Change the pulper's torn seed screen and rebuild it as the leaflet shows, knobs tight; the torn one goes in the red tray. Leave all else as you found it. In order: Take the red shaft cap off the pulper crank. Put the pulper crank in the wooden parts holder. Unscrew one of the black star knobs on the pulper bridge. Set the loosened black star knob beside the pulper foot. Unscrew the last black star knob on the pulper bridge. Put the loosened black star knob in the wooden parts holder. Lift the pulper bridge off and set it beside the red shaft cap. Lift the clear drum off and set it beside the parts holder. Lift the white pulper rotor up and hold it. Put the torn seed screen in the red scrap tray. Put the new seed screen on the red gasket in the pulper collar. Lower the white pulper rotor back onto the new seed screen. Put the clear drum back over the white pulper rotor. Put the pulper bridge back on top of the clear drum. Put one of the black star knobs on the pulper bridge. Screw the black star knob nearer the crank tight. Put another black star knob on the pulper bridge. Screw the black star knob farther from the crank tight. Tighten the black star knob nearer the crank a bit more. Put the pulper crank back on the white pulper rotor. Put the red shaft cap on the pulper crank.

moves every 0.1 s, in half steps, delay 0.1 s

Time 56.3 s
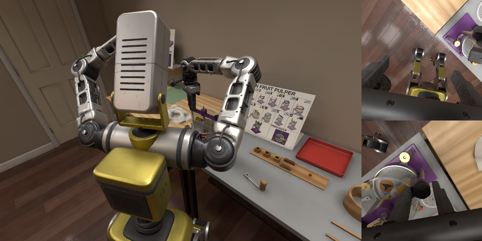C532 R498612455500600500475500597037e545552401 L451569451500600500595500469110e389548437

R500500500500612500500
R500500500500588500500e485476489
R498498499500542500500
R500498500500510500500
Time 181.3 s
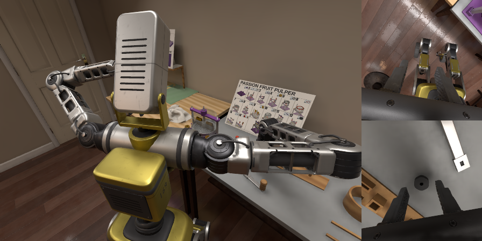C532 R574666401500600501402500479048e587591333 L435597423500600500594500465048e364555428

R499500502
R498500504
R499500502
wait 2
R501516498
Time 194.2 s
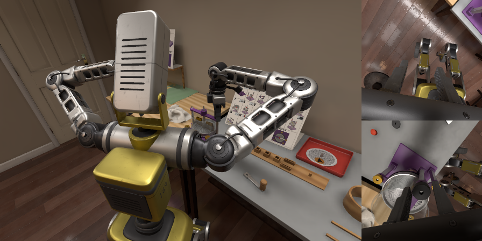C532 R526612425500600501509501400037e577564374 L435597422500600500594500465048e364555428

R500500500500388500500e501514507
R500500500500388500500
R500500500500388500500
R500500500500388500500e501514507
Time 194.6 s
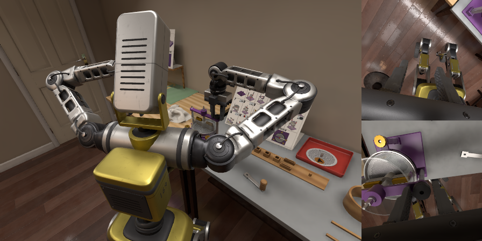C532 R526612425499600500580501440037e578567375 L435597422500600500594500465048e364555428

R500500500500388500500
R500500500500388500500e500510506
R500502500501388498500
R500500500501396498500
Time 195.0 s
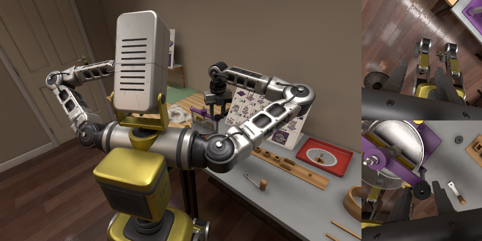C532 R526612425499600500598501518037e578570377 L435597422500600500594500465048e364555428

R500500500500434500500
hold
R500500500
hold
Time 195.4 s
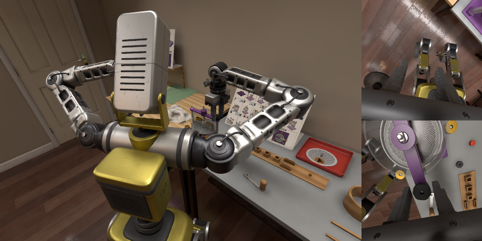C532 R526612425500600500577500564037e578573378 L435597422500600500594500465048e364555428

R500500500500500500463
hold
hold
hold
R498500499500508500500
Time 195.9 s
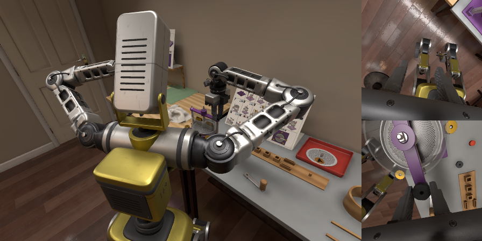C532 R526612425500600500577500563028e578573378 L435597422500600500594500465048e364555428

R498500499500546500500e497486497
R498500499500588500500
R498500499500608500500
R498500499500612500500
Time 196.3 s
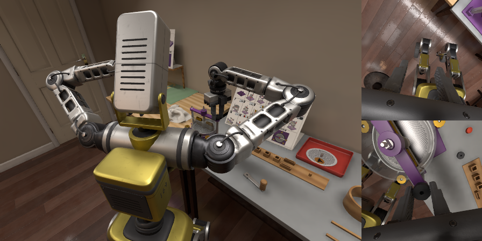C532 R526612425500600500594500534028e578571377 L435597422500600500594500465048e364555428

R498500499500612500500e496482494
R498500499500612500500
R498500499500612500500
R498500499499612502500e496482494
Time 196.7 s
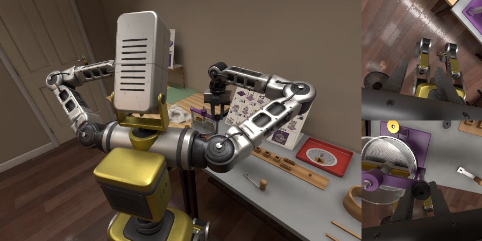C532 R526612425500600500589500454028e578568376 L435597422500600500594500465048e364555428

R498500499499612502500
R498500499500612500500
R498500499500612500500e496484494
R498500499500612500500
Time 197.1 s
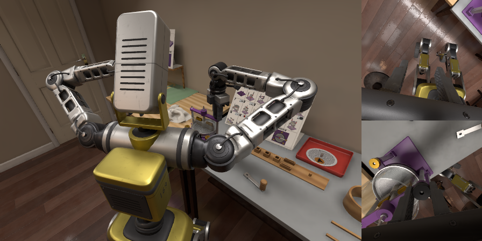C532 R526612425500600500525500403028e577564375 L435597422500600500594500465048e364555428

R498500499500612500500
R498500499500612500500e494480493
R498500499500612500500
R498500499500612500500
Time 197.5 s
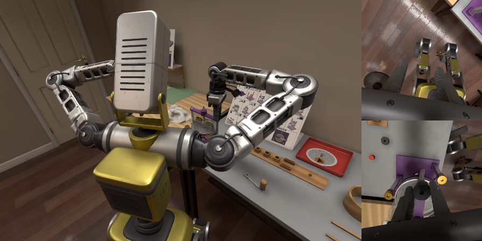C532 R526612425500600500445500416028e576561373 L435597422500600500594500465048e364555428

R498498499500612500500e490478492
R498498499500612500500
R498498499500612500500
R498498499500612500500e490478494
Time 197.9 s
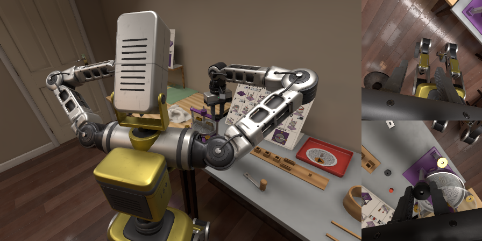C532 R526612425500600500401500484028e574556372 L435597423500600500594500465048e364555428

R498498499500612500500
R498498499500612500500
R500498500500612500500e486474492
R500498500500612500500
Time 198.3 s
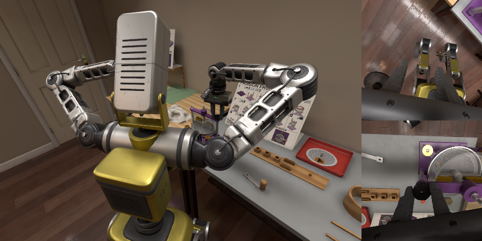C532 R526612425500600500422500563028e572552370 L435597423500600500594500465048e364555428

R498498499500612500500
R498498499500612500500
R498498499500612500500e480470492
R498498499500604500500
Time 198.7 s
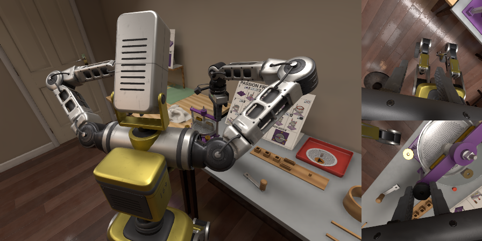C532 R526612425500600500494500600028e569547368 L435597423500600500594500465048e364555428

R500498500500566500500
R500498500500524500500
hold
hold
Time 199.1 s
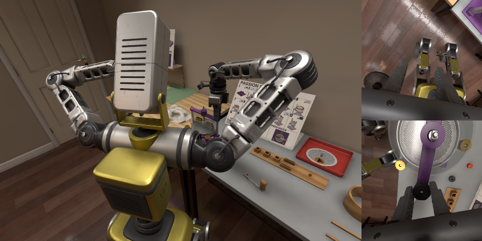C532 R526612425500600500543500590028e567543367 L435597422500600500594500465048e364555428

hold
hold
R498496499
hold
hold
R498496499500500500514
R498496499500500500509
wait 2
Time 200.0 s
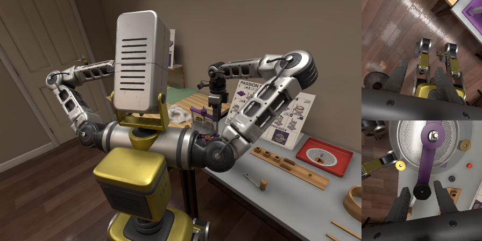C532 R525612425500600500543500590037e567543367 L435597422500600500594500465048e364555428

R502502501500476500500
R500500500500430500500
R500500500498398499500
R502502501498390499500e516524509
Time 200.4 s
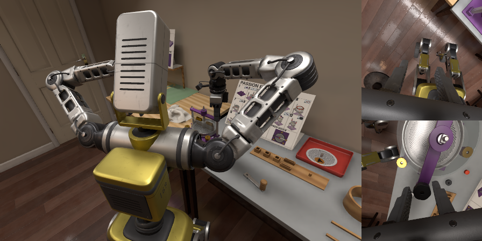C532 R525612425500600500521500598037e568545368 L435597422500600500594500465048e364555428

R502502501500390500500
R500500500500388500500
R498500499500388500500e512522507
R500500500500388500500
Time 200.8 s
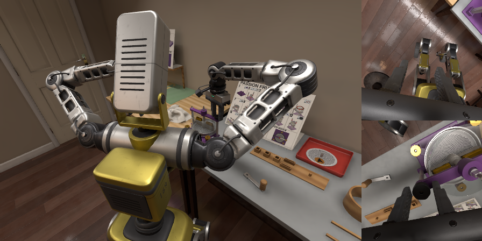C532 R526612425500600500442500581037e571550370 L435597422500600500594500465048e364555428

R500500500500388500500
R500500500500388500500e510520506
R500500500500388500500
R500500500500388500500
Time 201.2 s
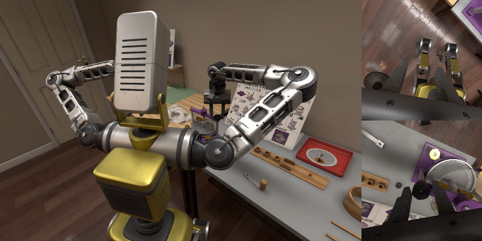C532 R526612425500600500401500512037e574555371 L435597422500600500594500465048e364555428

R500500500500388500500e508518506
R500500500500388500500
R500500500500388500500
R500502500500388500500e505516504
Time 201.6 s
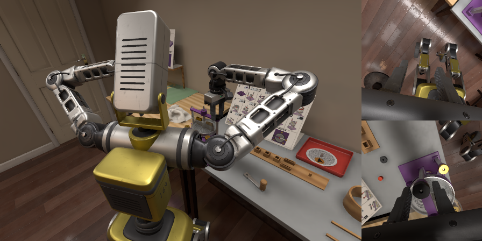C532 R526612425500600500425501434037e575559373 L435597422500600500594500465048e364555428

R500500500500388500500
R500500500500388500500
R500500500500388500500
R500500500500388500500e501512507
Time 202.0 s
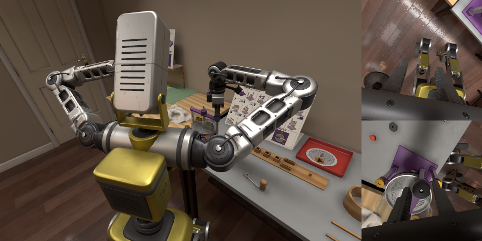C532 R526612425500600501498501400037e577564374 L435597422500600500594500465048e364555428

R500500500500388500500
R500500500500388500500
R500500500498388499500e503516508
R500500500500388500500
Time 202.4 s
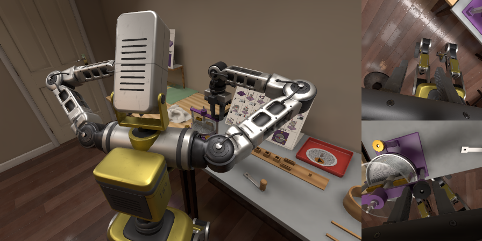C532 R526612425500600500573501432037e578567376 L435597422500600500594500465048e364555428

R500500500500388500500e502512505
R500502500500388500500
R500500500500388500500
R500500500500388500500e500512506
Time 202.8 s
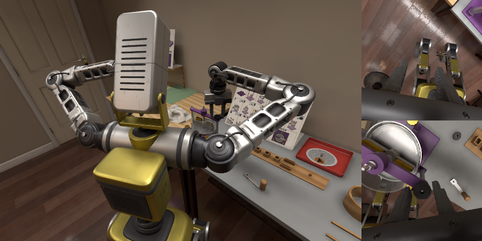C532 R526612425499600500600501498037e578570377 L435597422500600500594500465048e364555428

R500500500501414498500
R500500500501458498500
R500500500500488500500
hold
